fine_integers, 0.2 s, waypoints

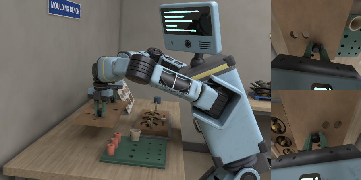R 559 -147 139, 0 -1 -100, 98 19 -1, 23. L 561 138 138, 0 0 -100, -98 20 0, 23. Base. Camera 247 1411 519, 11 -97 -19, -99 -13 6
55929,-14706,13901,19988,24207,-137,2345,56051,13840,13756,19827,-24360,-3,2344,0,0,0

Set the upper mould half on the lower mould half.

54716,-14904,14401,19982,24200,-1,5,54628,13583,14256,19794,-24416,26,50,-7,5,0
